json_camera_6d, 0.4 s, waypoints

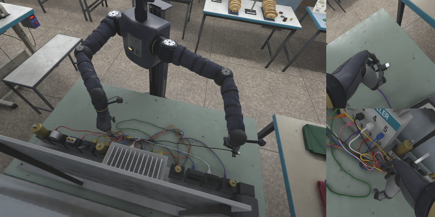R -281 111 878, 8 42 91, 1 91 -42, 43, tips 16 7 118, 15 86 119, 6 43 74, -10 41 66, -22 40 59. L 378 242 843, 7 87 50, -30 49 -82, 5, tips 18 -33 106, 18 -60 108, 7 -46 62, -10 -43 55, -22 -42 50. Base. Camera 862, 5 -57 -82
{"right": {"position": [-0.281, 0.111, 0.878], "rotation": [0.996, -0.045, -0.071, 0.011, 0.908, -0.418], "gripper": 0.043, "thumb": [0.016, 0.007, 0.118], "index": [0.015, 0.086, 0.119], "middle": [0.006, 0.043, 0.074], "ring": [-0.010, 0.041, 0.066], "little": [-0.022, 0.040, 0.059]}, "left": {"position": [0.378, 0.242, 0.843], "rotation": [0.952, 0.088, -0.293, -0.297, 0.494, -0.817], "gripper": 0.005, "thumb": [0.018, -0.033, 0.106], "index": [0.018, -0.060, 0.108], "middle": [0.007, -0.046, 0.062], "ring": [-0.010, -0.043, 0.055], "little": [-0.022, -0.042, 0.050]}, "base": [0.000, 0.000, 0.000]}

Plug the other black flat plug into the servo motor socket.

{"right": {"position": [-0.280, 0.107, 0.885], "rotation": [0.996, -0.043, -0.075, 0.008, 0.907, -0.422], "gripper": 0.043, "thumb": [0.016, 0.007, 0.118], "index": [0.015, 0.086, 0.119], "middle": [0.006, 0.044, 0.074], "ring": [-0.010, 0.041, 0.066], "little": [-0.022, 0.040, 0.059]}, "left": {"position": [0.378, 0.242, 0.843], "rotation": [0.952, 0.088, -0.293, -0.297, 0.494, -0.817], "gripper": 0.000, "thumb": [0.018, -0.038, 0.103], "index": [0.020, -0.053, 0.104], "middle": [0.007, -0.046, 0.062], "ring": [-0.010, -0.044, 0.055], "little": [-0.022, -0.042, 0.050]}, "base": [0.000, 0.000, 0.000]}
